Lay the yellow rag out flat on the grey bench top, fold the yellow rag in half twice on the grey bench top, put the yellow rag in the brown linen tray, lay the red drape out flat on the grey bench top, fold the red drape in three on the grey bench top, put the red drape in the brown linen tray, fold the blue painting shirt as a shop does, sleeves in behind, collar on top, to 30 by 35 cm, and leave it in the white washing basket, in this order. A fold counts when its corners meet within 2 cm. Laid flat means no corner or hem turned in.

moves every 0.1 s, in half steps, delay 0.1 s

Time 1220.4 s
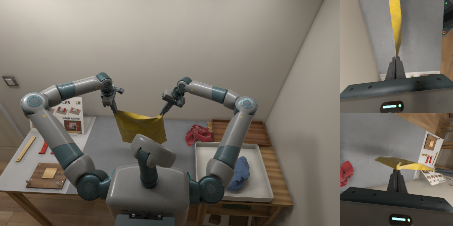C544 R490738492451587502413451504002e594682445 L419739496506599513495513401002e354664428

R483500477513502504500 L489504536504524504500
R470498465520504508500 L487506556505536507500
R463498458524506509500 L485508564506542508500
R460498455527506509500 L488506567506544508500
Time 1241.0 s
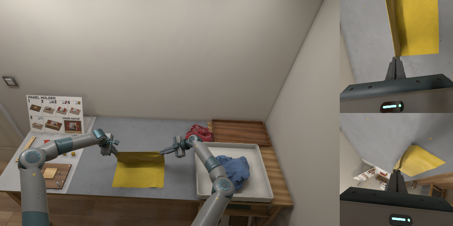C544 R489800461422561511515536408002e569751373 L415803463517594530499531405002e344711387

R501512455531476496500 L499514450525500490500e438514476
R502516453531476496500 L499520450524500492500e442528480
R503520455531476496500 L501524452522498490500
R502524456531474496500 L501526455522500490500
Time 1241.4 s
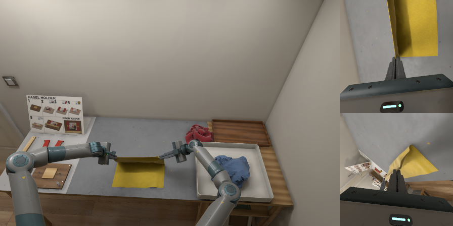C544 R489803454422561511528551419002e575754368 L415806455522588543501544410002e334714383

R501526457529476494500 L501528455521500492500
R502530456529476494500 L499530453520500493500
R505530456531476496500 L499532453520498493500
R506534454531476496500 L501532452518498495500
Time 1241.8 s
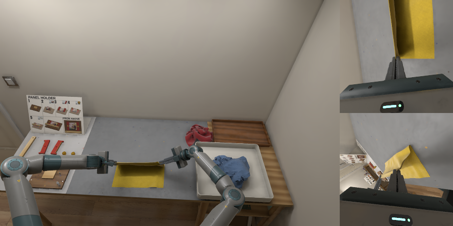C544 R489807447422562511540563433002e579757363 L415811448525581553503554416002e327720381

R506538452531474496500 L502532453517498496500
R505540450531476496500 L502534450517500496500
R505542450531476496500 L500536449515498498500e482556499
R503544449530476497500 L499540445514498499500
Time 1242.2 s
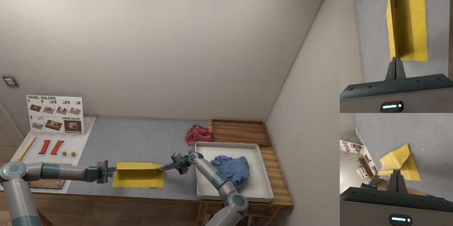C544 R489813441422561511548571449002e582761359 L415816442526576559505560420002e324727380

R500544449528476496500 L499542445511498499500e484568499
R502538456522480496500 L499536453508500500500
R503528467517486496500 L497526465e483562492
R503514481510492498500 L498514479504500498500
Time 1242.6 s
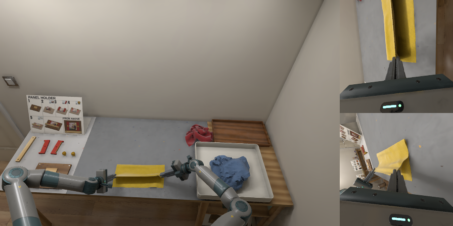C544 R490820433422561511555576466002e586766354 L415822434526572564506565424002e321738380

R504506490
hold
hold
R501498499
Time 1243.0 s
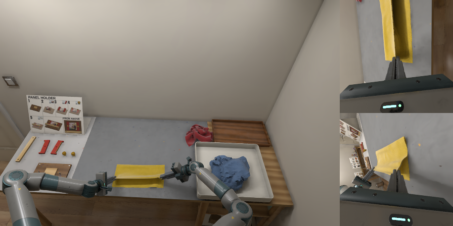C544 R490822432422561510556577470002e587767353 L415824432527571565506566425002e319743379

hold
R500500497501500499500 L497498497
R501502496 L498500496500500503500
R501508490504496498500 L498506493
R502514483504494498500e501502499 L499512489500498506500
R500518479507492498500 L498516485
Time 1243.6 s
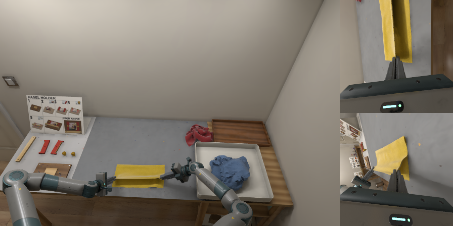C544 R490822431422561511557577471002e587767352 L415824431526572565506566425002e319743379

R502520477507492498500 L498516482500498506500
R500522479507492498500 L498516479
R502522477507492498500 L498518479500498506500
R500522479507492498500 L498518482
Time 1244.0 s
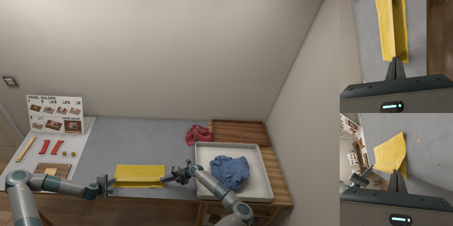C544 R490826427422561509558578478002e588769351 L415827428523572565505566425002e321746381

R501516484507494498500 L498514485502498504500
R501510490
hold
R501500496
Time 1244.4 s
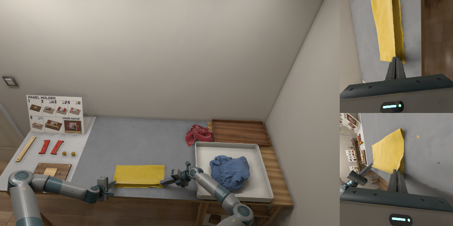C544 R490829425422561509560578482002e589770349 L415830426522572566504566425002e322748381

hold
hold
R501496499500500500520 L499498499500500500520
R501494499 L499496499
R501492499 L500494497e503490503
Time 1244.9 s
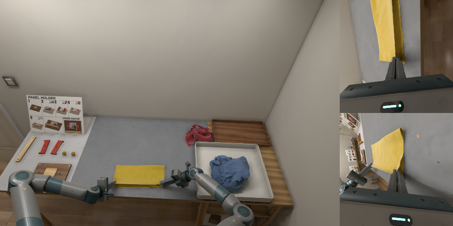C544 R490829425422561509560578483018e589770349 L415830427521572566504567426021e322748381

R500492497499498499500 L501496496
L503494497
R497492497
hold
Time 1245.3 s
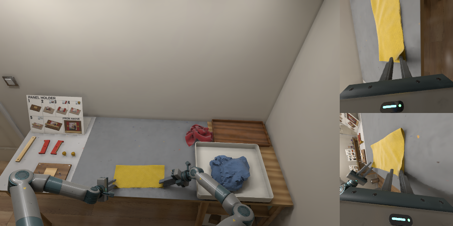C544 R490828425422562508560578483022e589769350 L415829426521572566504566425022e323747382

L501496499
hold
hold
hold
hold
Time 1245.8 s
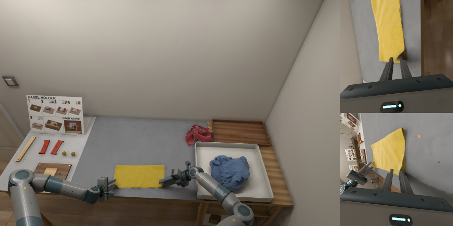C544 R490828425422562508560578483022e589769350 L415829426521572566504566425022e323747382

hold
R500498500
L500498500
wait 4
R506498497 L498498487
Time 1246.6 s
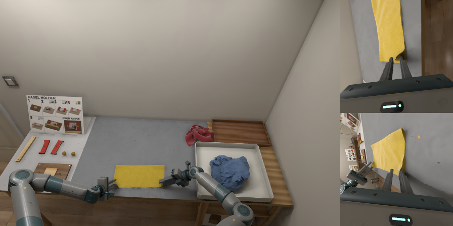C544 R490828425422562508560578483022e588769350 L415829426521572566504566425022e323746382

R515498495 L496498478499500499500
R529496492500502497500 L494494462
R539490490498502493500 L491488451493502499500
R543480491496502486500 L489478450486502501500
